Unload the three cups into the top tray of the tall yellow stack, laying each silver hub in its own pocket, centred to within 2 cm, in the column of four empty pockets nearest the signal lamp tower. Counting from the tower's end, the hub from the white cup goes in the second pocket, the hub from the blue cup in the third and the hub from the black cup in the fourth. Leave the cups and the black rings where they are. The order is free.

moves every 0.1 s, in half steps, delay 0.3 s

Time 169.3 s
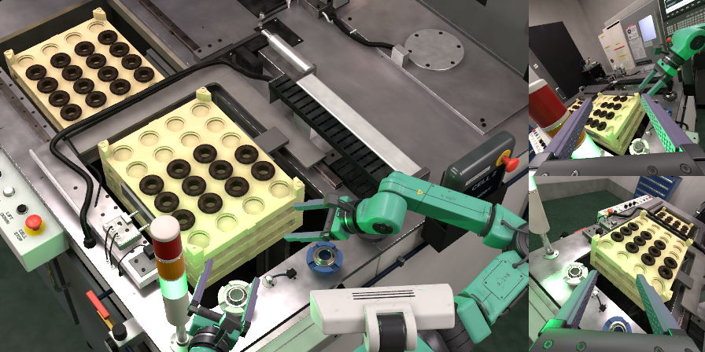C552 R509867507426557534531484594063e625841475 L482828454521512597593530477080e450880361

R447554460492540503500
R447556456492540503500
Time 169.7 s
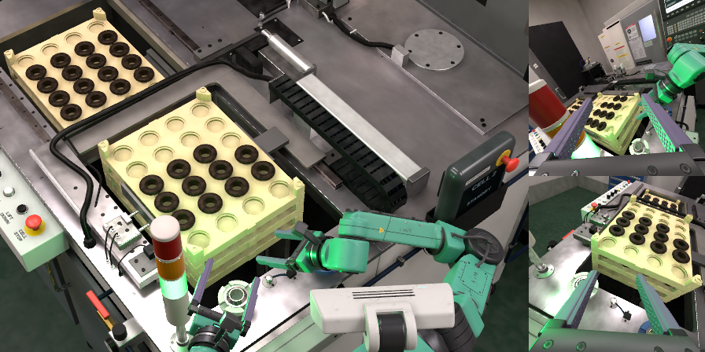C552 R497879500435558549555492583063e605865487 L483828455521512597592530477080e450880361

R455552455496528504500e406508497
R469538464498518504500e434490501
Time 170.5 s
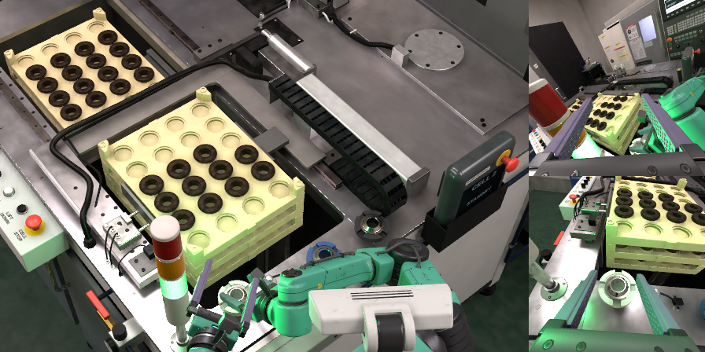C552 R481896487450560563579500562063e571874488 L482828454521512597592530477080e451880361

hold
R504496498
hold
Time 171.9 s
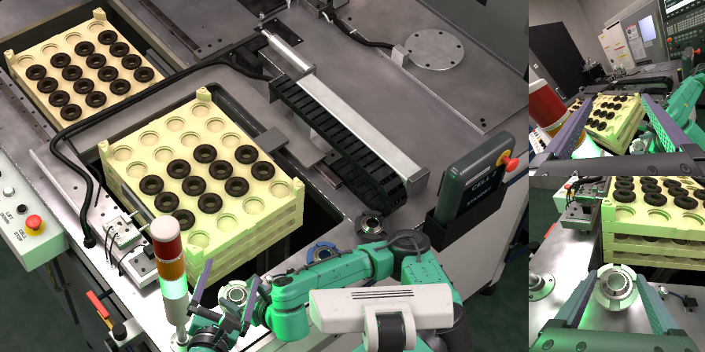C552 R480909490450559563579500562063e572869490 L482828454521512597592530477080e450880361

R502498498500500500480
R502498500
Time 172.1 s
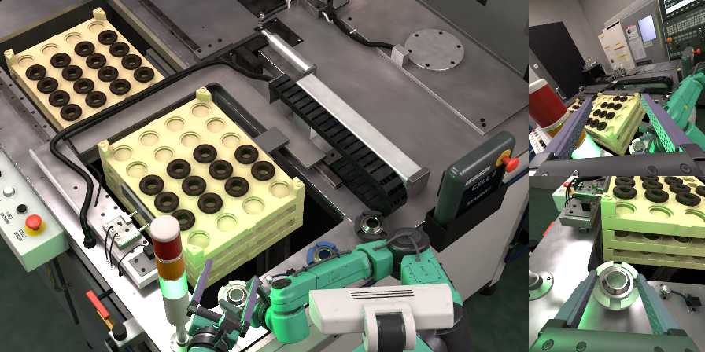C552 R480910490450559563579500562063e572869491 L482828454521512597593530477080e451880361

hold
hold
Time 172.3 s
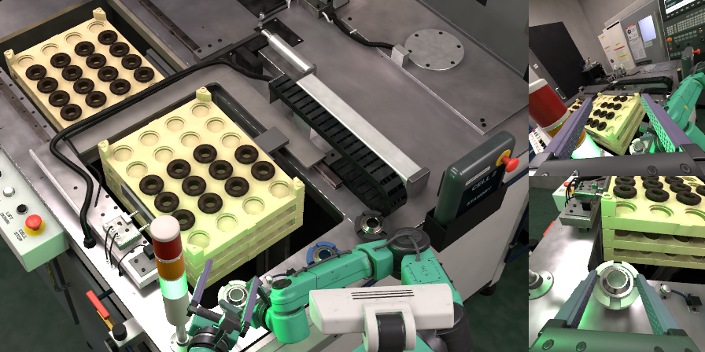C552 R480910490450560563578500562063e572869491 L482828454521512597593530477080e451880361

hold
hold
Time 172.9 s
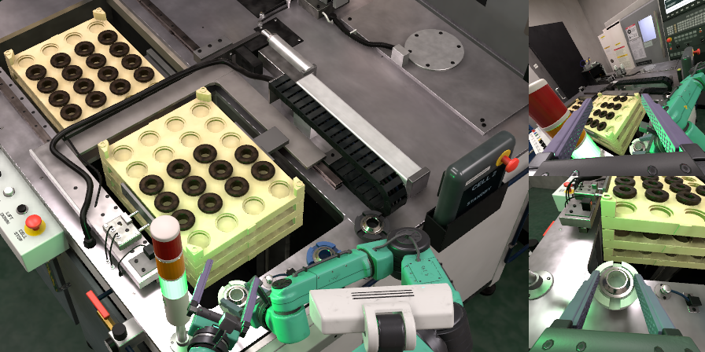C552 R480910490450560563578500562055e572869491 L482828454521512597592530477080e451880361

R502462498
R502474500
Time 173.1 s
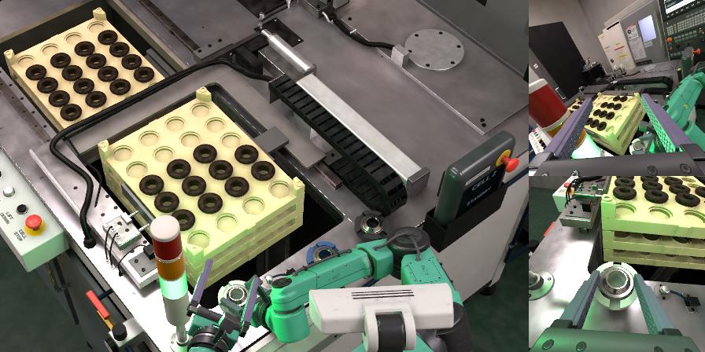C552 R480908490450560563578500562055e572869491 L482828454521512597593530477080e451880361

hold
hold
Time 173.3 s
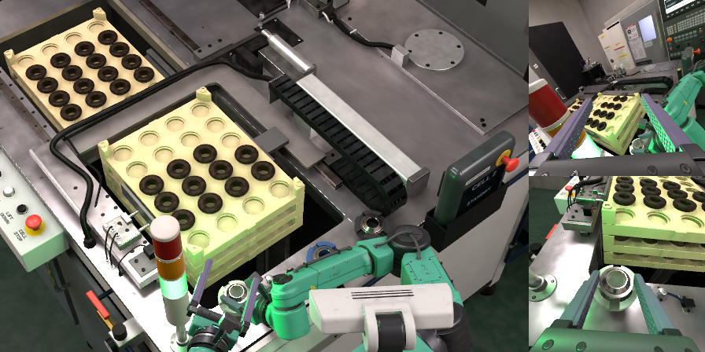C552 R480905490450560563578500562055e572867491 L482828454521512597592530477080e451880361

hold
R499476514
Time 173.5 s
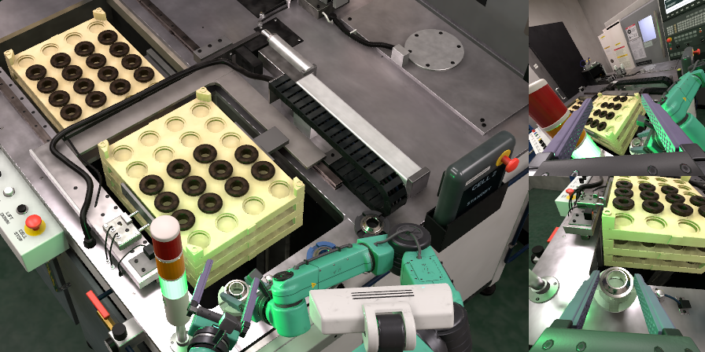C552 R480903490450560563578500562055e571866491 L482828454521512597592530477080e451880361

R496456532
R491450562500498500500
R490456585
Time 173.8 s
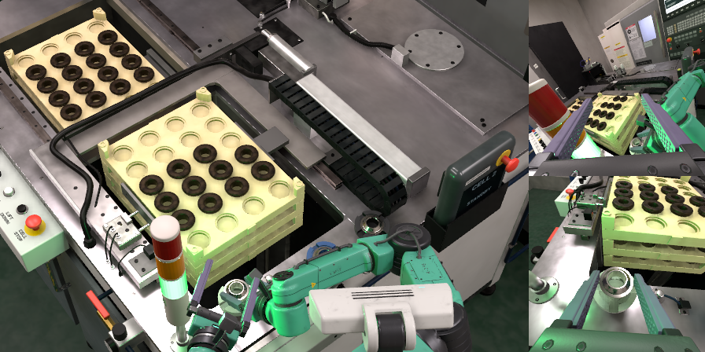C552 R480903490450560563578500562055e571866491 L482828454521512597593530477080e451880361

R486462603500496502500
R486470605
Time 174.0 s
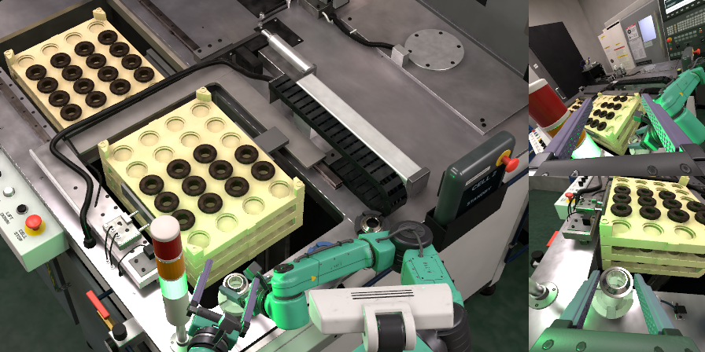C552 R480898493450560563578500562055e572864492 L482828454521512597593530477080e451880361

R486478605502496502500
R487486599502496502500
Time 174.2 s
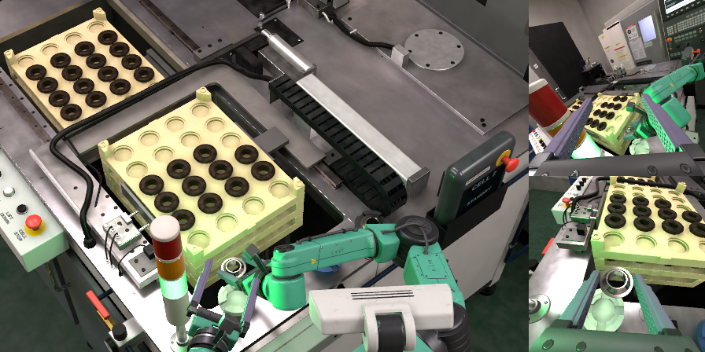C552 R478894502450560563578499563055e575862493 L482828454521512597592530477080e451880361

R490494577
R494498552
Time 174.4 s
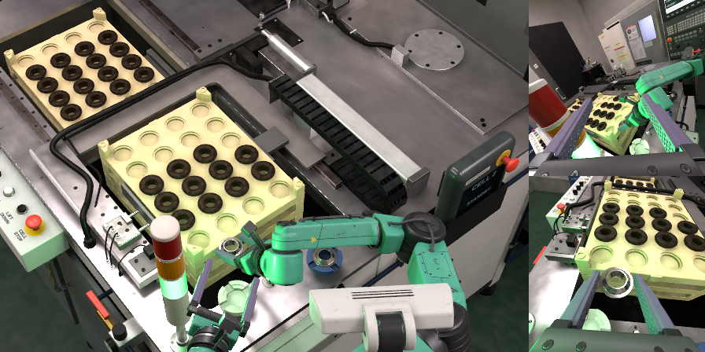C552 R476890517449560562577500564055e578859494 L482828455521512597593530477080e451880361

R498500524502498500500
hold
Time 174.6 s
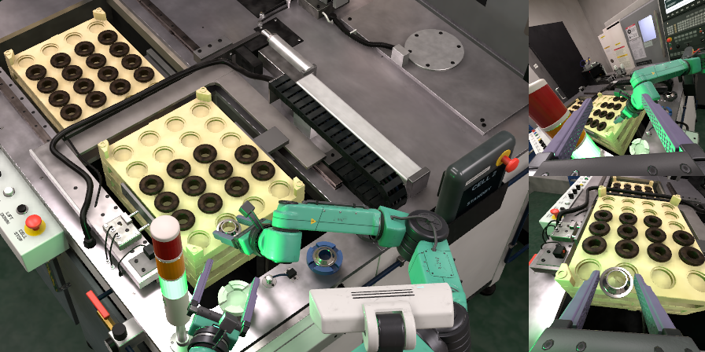C552 R475890525448560561576500565055e578859494 L482828455521512597593530477080e451880361

hold
hold
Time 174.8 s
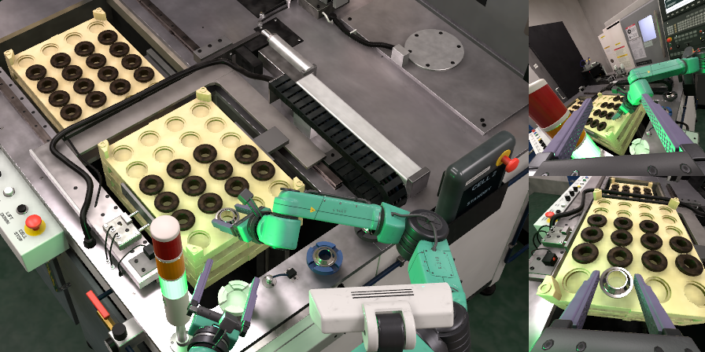C552 R474890532448560561576500565055e578859494 L482828455521512597593530477080e451880361

hold
hold
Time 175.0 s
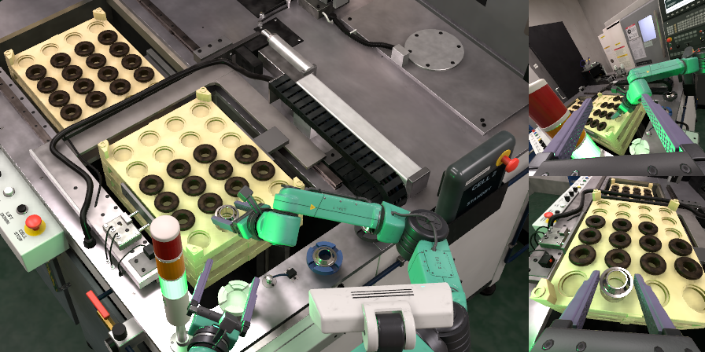C552 R474890532447559561576500566055e578859494 L482828455521512597592530477080e451880361

R500514500
R500530500
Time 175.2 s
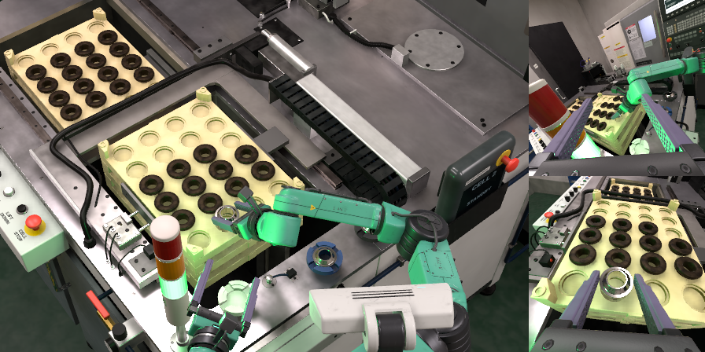C552 R474890532447559561576500566055e578859494 L482828454521512597592530477080e451880361

R500532498
R502522498500500500514
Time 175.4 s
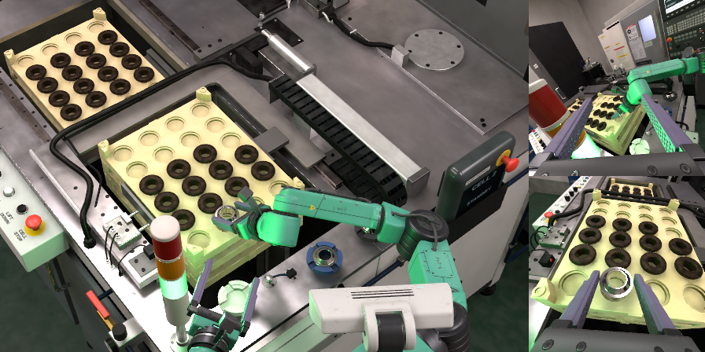C552 R474890532447559561576500566055e578859494 L482828455521512597592530477080e451880361

R502510498500500500507
hold
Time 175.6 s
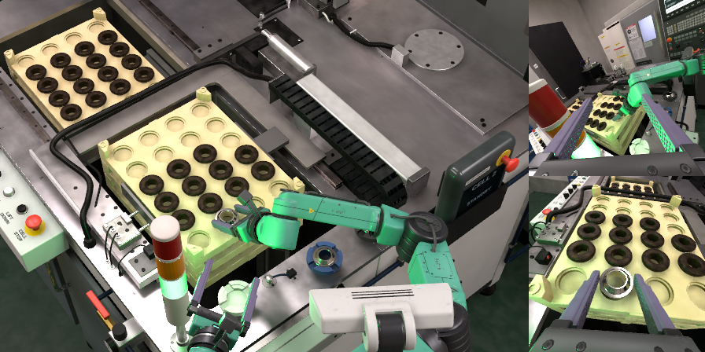C552 R474894532448560561576500565055e578860494 L482828454521512597592530477080e451880361

hold
hold
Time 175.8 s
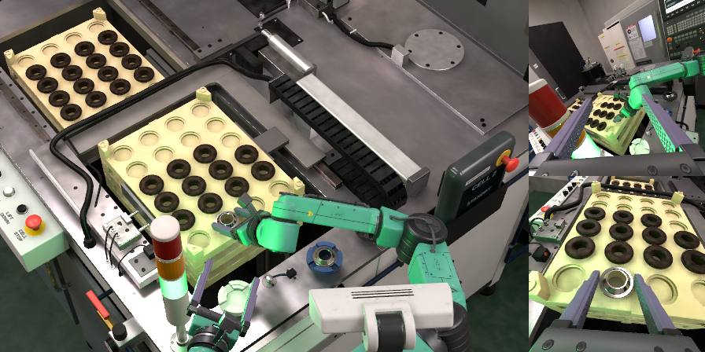C552 R474896532448560561576500565069e578861494 L482828455521512597592530477080e451880361

hold
R511480489e508484505
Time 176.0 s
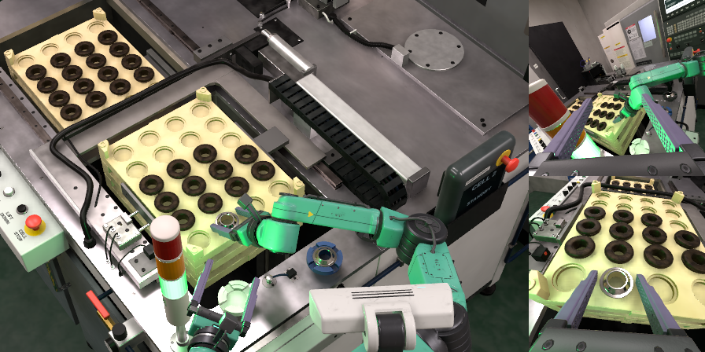C552 R474896532447560561576500566062e578861494 L482828454521512597592530477080e451880361

R526462476e522480506
R553458462500502500500
R576468452498502500500
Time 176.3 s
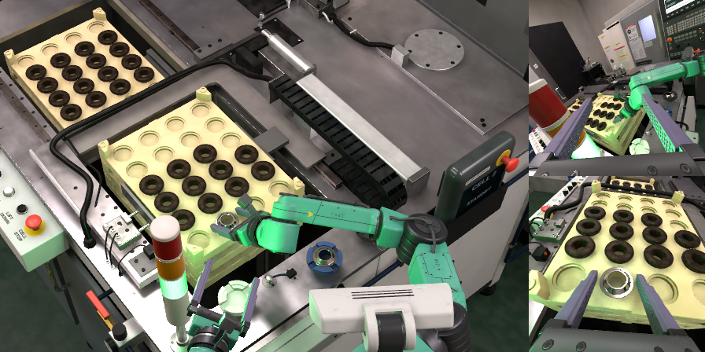C552 R474895531447560561576500566062e579860494 L482828455521512597593530477080e451880361

R594484451498502498500
R602498455498504498500
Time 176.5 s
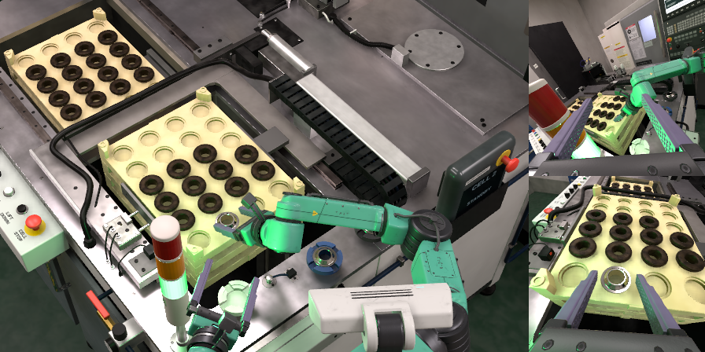C552 R477892529447559561576500566062e580859494 L482828455521512597592530477080e450880361

R603512464
R603522468498504498500
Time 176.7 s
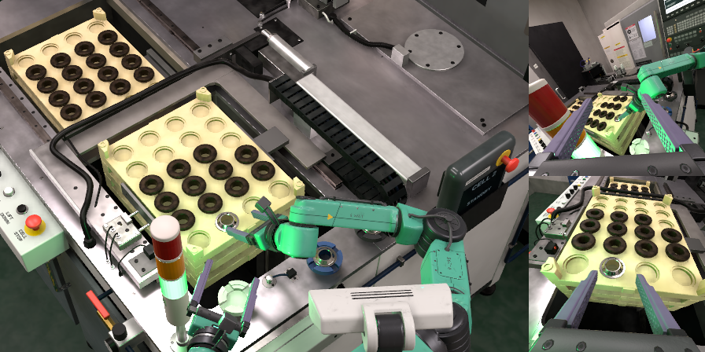C552 R486889523448560561576500565062e587857494 L482828454521512597592530476080e450880361

R604528474
R604532480498504498500
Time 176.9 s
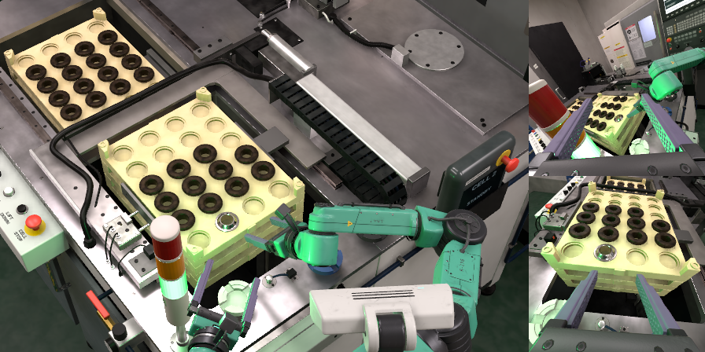C552 R496889519449560561577500564062e597856492 L483828454521512597592530476080e450880361

R601534490
R594534497498502498500
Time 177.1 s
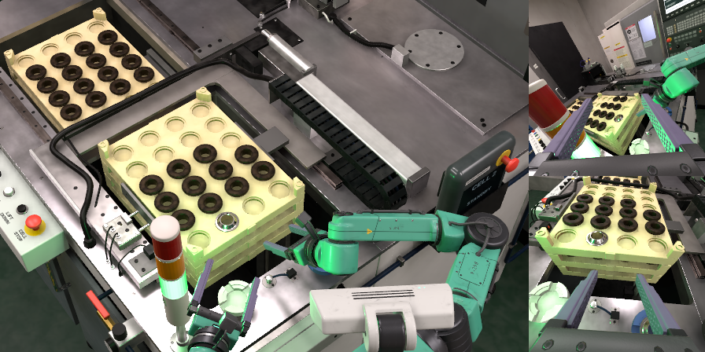C552 R507892516449560562577500563062e607854489 L482828455521512597592530476080e450880361

R574526504498502498500
R550516508
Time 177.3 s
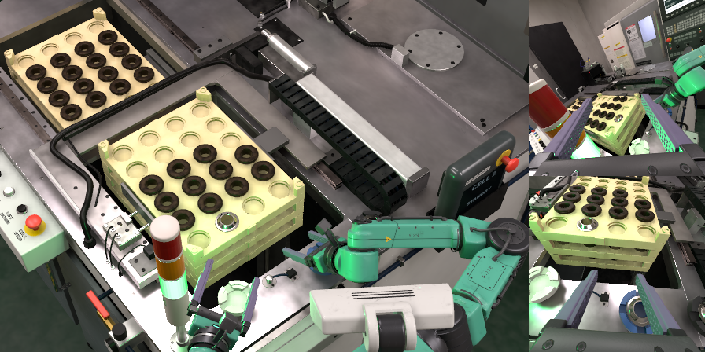C552 R520896514450561562578500562062e621848480 L483828454521512597592530476080e450880361

R524508506
R508504503
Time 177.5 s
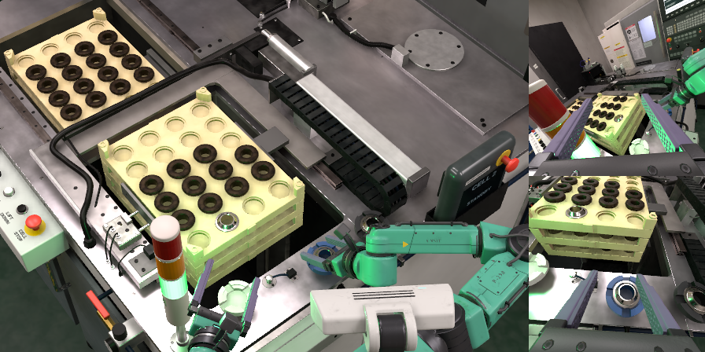C552 R527899514451561562579500562062e625845476 L483828454521512597592530476080e450880361

hold
hold
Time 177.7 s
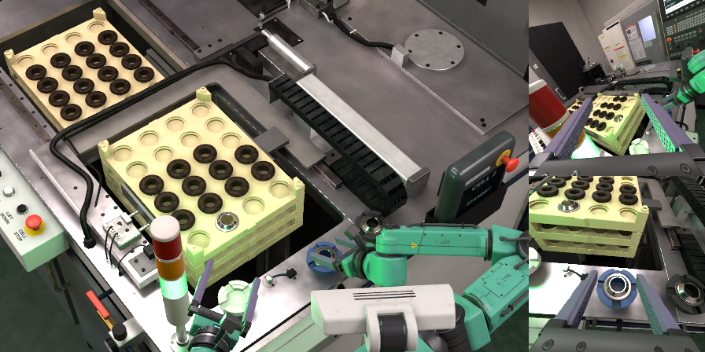C552 R531900515451561562579500562062e629842471 L483828454521512597592530476080e450880361

hold
hold
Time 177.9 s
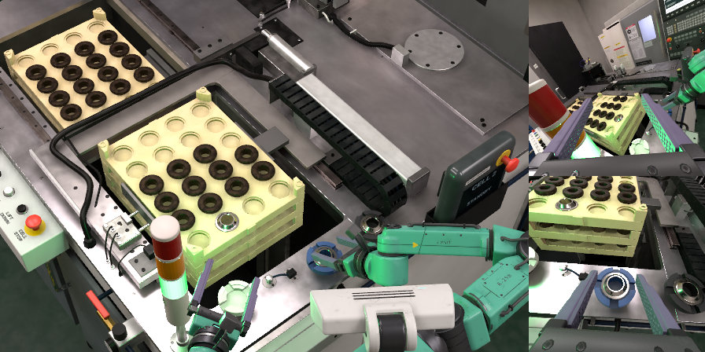C552 R532901516451561562579500562062e629841471 L482828455521512597592530477080e450880361

hold
R500498496
hold
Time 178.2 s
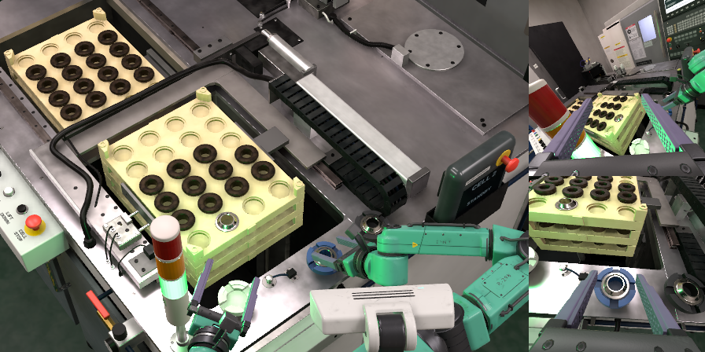C552 R532901515451562562579500561062e629841471 L482828455521512597592530477080e450880361

R500498498
hold
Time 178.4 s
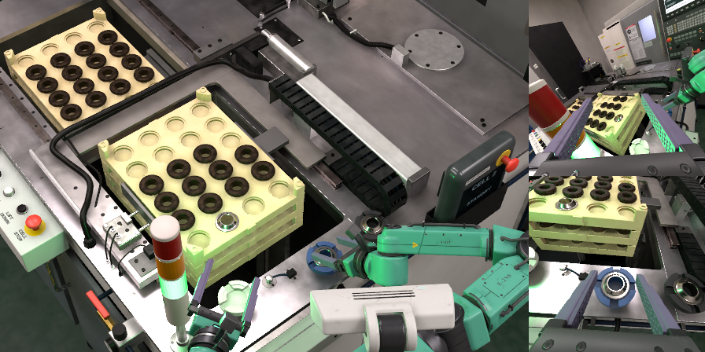C552 R532901515451562562579500561062e629841471 L482828455521512597592530477080e450880361

hold
R496516504
R491534509
R493536508
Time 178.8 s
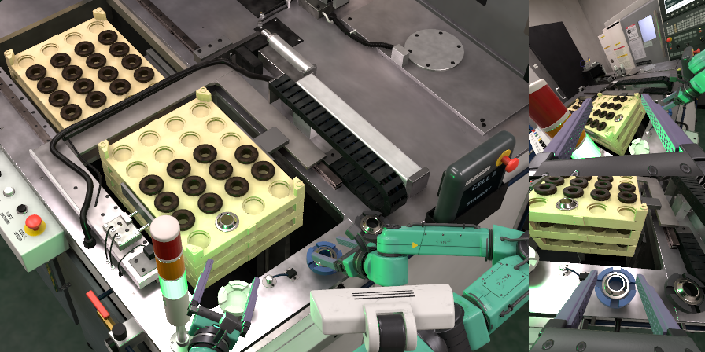C552 R532900515452562562579500561062e629841471 L482828455521512597592530477080e450880361

R498530502
R502522498
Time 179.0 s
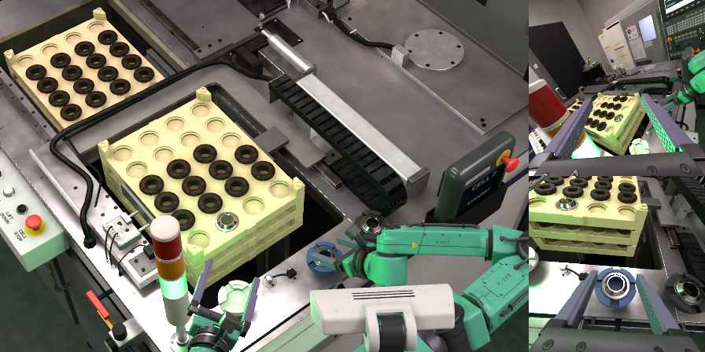C552 R531903516451562562579500562062e628843473 L483828454521512597592530477080e450880361

R502514498
R502508498
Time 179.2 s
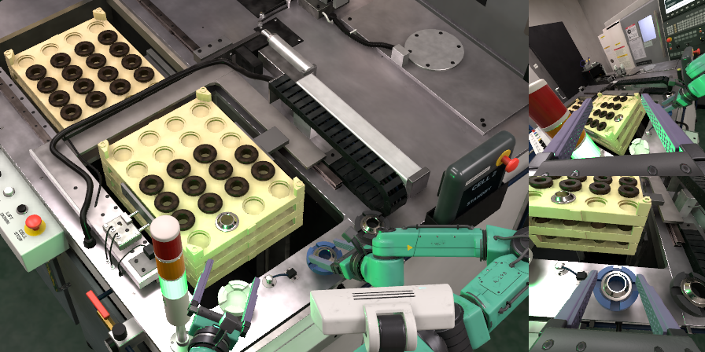C552 R530907517451562562579500562062e627844474 L482828455521512597592530477080e450880361

hold
hold
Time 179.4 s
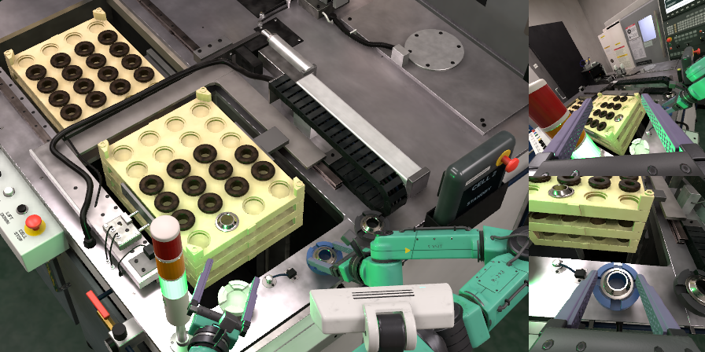C552 R530909517451561562579500561062e626845475 L482828455521512597592530477080e450880361

R500498498500500500481
hold
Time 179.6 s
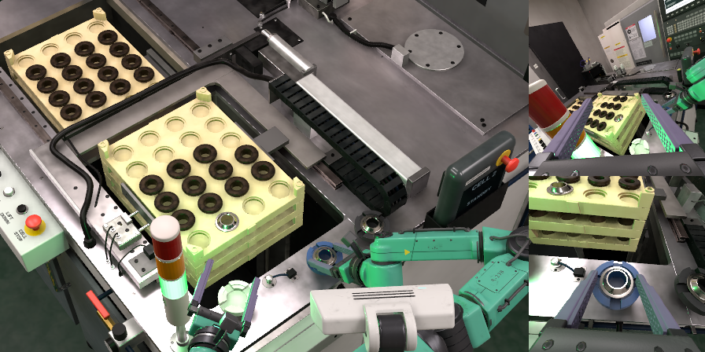C552 R530910517451561562579500561062e626845475 L483828454521512597592530477080e450880361

hold
hold
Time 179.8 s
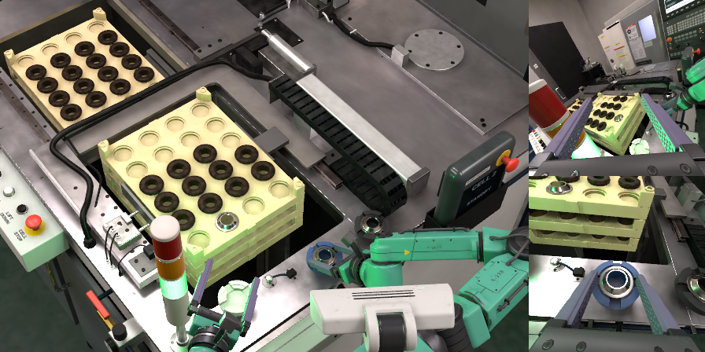C552 R530910517452562562579500561062e626845475 L482828455521512597592530477080e450880361

R500496498
R500488498
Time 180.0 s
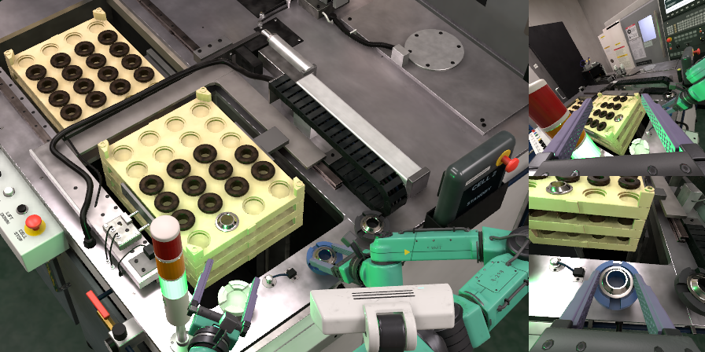C552 R530910517452562562579500561055e626845475 L482828455521512597592530477080e450880361

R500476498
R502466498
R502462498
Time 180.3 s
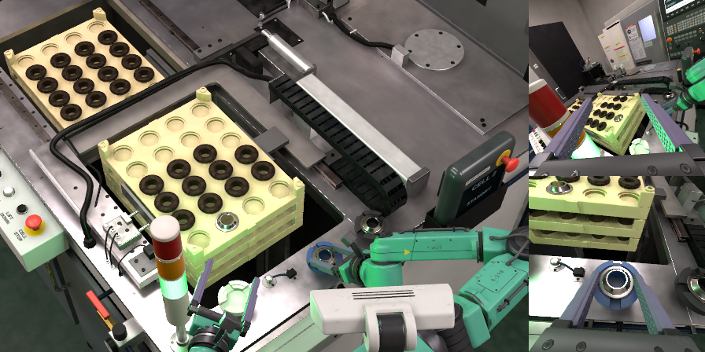C552 R530910517452562562579500561055e626845475 L482828455521512597592530477080e450880361

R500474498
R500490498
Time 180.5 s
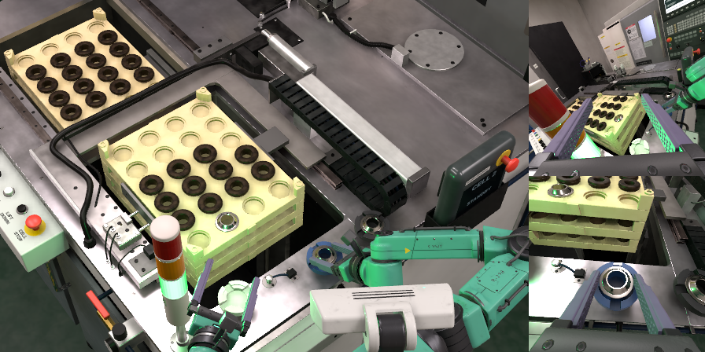C552 R530908517452562562579500562055e627844474 L482828455521512597592530477080e450880361

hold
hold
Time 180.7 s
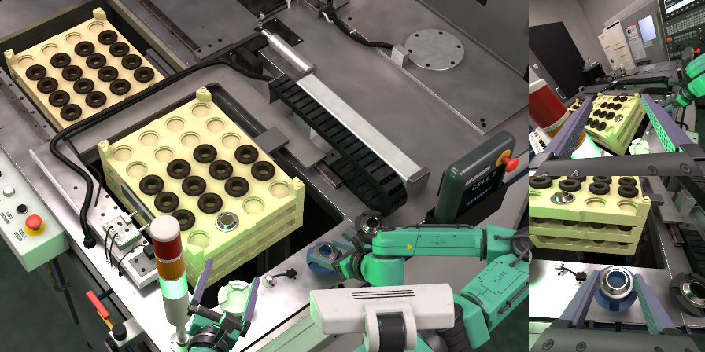C552 R530903517452562562579500561056e628843473 L483828454521512597592530477080e450880361

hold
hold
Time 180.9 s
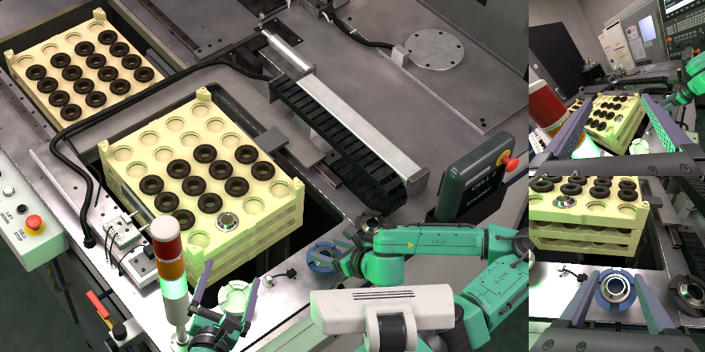C552 R530903517452562562579500561056e628843473 L483828454521512597592530477080e450880361

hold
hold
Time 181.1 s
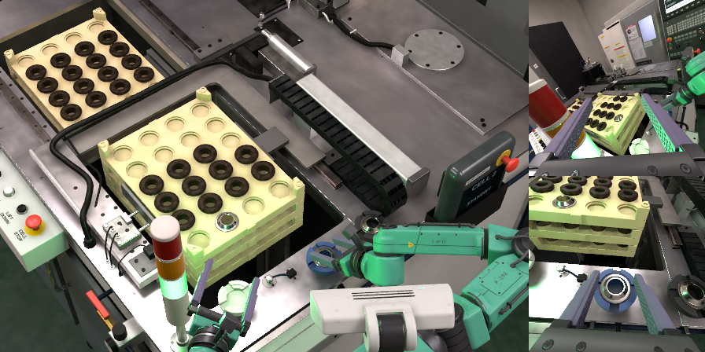C552 R530903517452562562579500561056e628843473 L482828455521512597592530477080e450880361

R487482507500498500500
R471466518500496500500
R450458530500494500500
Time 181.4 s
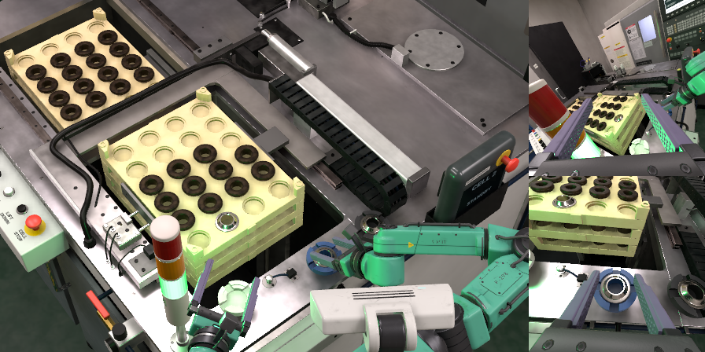C552 R530903517452562562579500561055e628843473 L482828454521512597592530477080e450880361

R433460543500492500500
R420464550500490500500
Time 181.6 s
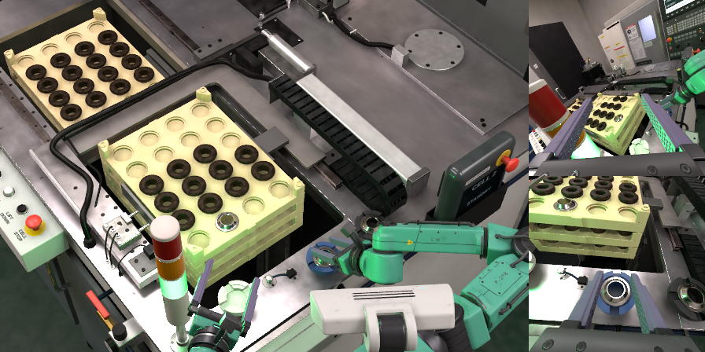C552 R529901518451562562578500562043e627843473 L483828454521512597592530477080e450880361

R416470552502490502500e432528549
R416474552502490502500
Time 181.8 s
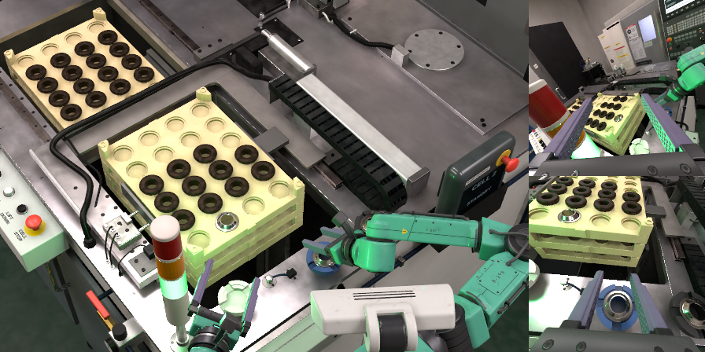C552 R523896522450562560577500564043e625845477 L483828454521512597592530477080e450880361

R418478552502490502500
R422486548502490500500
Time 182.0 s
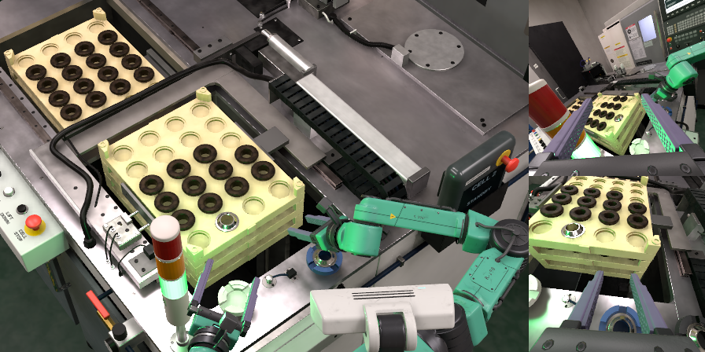C552 R511893529447562558574500567043e615851485 L482828455521512597593530477080e450880361

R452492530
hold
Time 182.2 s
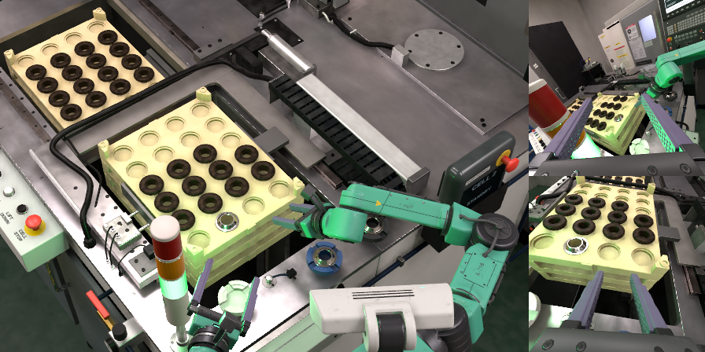C552 R505891534445562556572500569043e611852487 L482828455521512597592530477080e450880361

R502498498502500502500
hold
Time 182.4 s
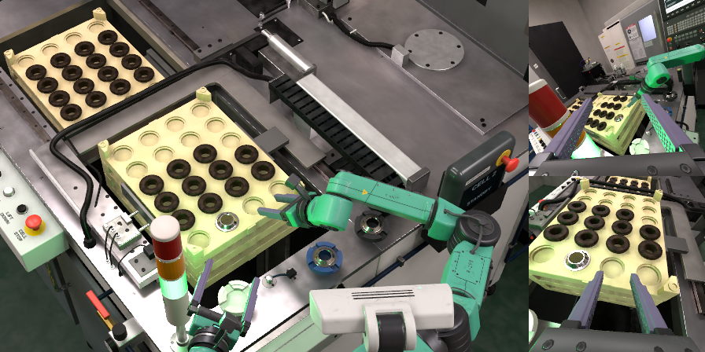C552 R497890539444562555570500572043e603854490 L482828455521512597592530477080e450880361

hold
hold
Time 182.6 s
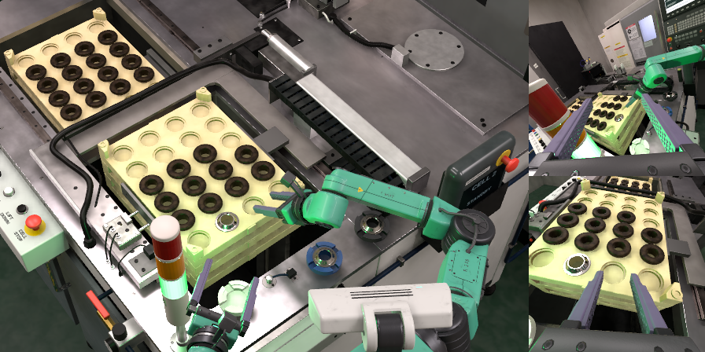C552 R496890539444562555569500572043e601854491 L482828455521512597593530477080e450880361

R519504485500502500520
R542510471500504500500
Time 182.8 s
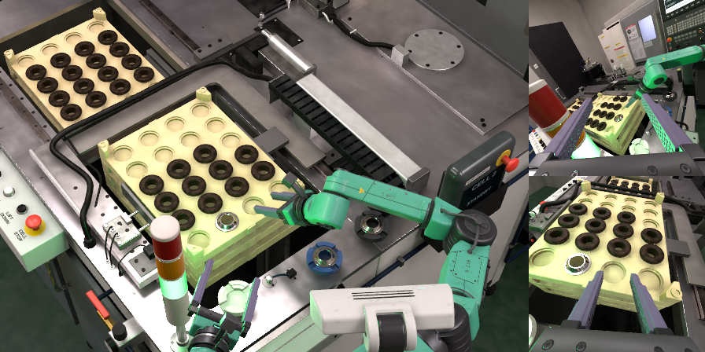C552 R496890539443561555569500572043e601855491 L483828454521512597592530477080e450880361

R568514455500506500500
R580518446500508500500
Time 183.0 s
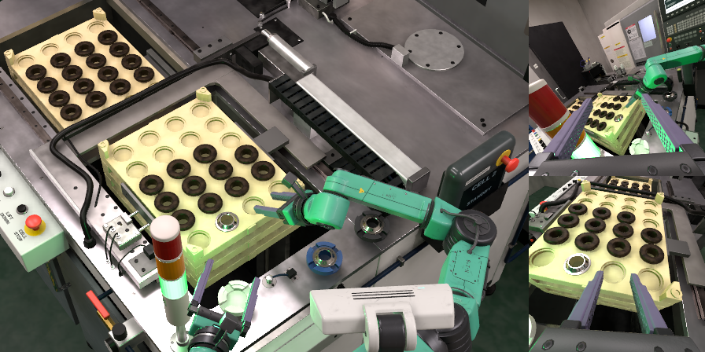C552 R496890539443561555569500572043e601855491 L482828455521512597592530477080e450880361

R587524442500510500500
R587526442498512500500
